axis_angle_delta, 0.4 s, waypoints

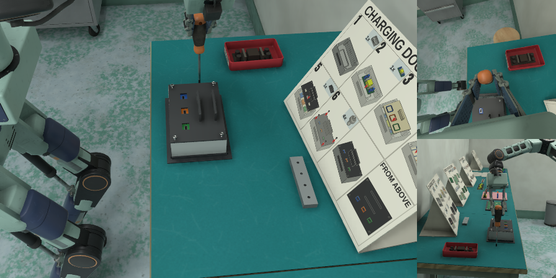R 484 115 177, -10 54 -84, 99 16 -1, 32. Base. Camera 435 -707 687, 6 67 -74, 100 -8 0

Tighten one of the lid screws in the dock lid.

position: 0.0 0.2 -0.6; rotation: -0.98 -0.18 -0.01 22.8; gripper: 0.0
base: 0.0 0.0 0.0
